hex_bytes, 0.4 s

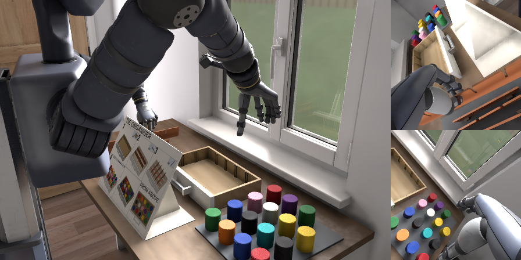R 142 346 874, 0 100 0, 63 0 77, 96, tips 15 -12 123, 21 106 124, 4 106 125, -13 107 122, -28 104 102. L -229 615 1458, -4 100 6, -56 -7 83, 0, tips 15 -41 123, 25 -53 125, 6 -54 125, -10 -43 56, -22 -42 51. Camera 753, -1 38 93, 100 2 0

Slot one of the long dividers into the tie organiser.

8008008008008008000008008008008008008008008008008008008008008008005A46CD7AA82A800652FFF80680C80A7F980C7F58048097F1800800800800800800
